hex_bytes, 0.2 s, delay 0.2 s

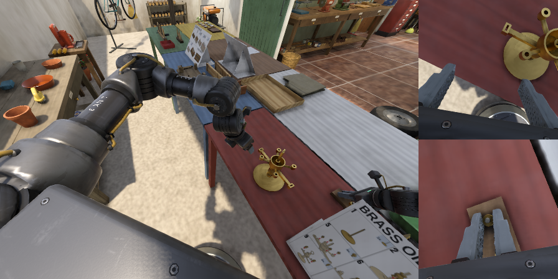R 585 664 266, -14 87 48, 96 0 28, 14. L 135 485 403, 38 87 30, 62 0 -79, 84. Base. Camera 698, 0 75 66, 100 0 0

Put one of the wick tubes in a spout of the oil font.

8477FF76C800800800FFD8008008008008008003CF800800800
